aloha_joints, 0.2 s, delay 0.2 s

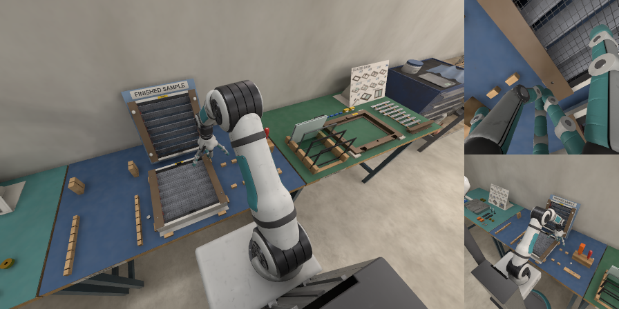R joints -2 40 95 0 45 2, 630 24 104, 0 0 -100, 100 0 0, 0, tips 0 -7 147, 98 -32 141, 5 4 150, -6 5 148, -96 -31 142. Torso joints 753. Base. Camera 15 157 845, 59 -26 -77, -40 -92 0
[-0.039, 0.695, 1.665, 0.003, 0.780, 0.041, 0.00, 0.000, -0.007, 0.147, 0.098, -0.032, 0.141, 0.005, 0.004, 0.150, -0.006, 0.005, 0.148, -0.096, -0.031, 0.142, 0.753, 0.000, 0.000, 0.000]

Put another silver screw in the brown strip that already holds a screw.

[0.078, 0.539, 1.920, 0.003, 0.682, -0.075, 0.16, 0.000, -0.020, 0.147, 0.113, -0.037, 0.129, 0.012, 0.017, 0.147, -0.012, 0.016, 0.147, -0.113, -0.037, 0.129, 0.753, 0.000, 0.000, 0.000]
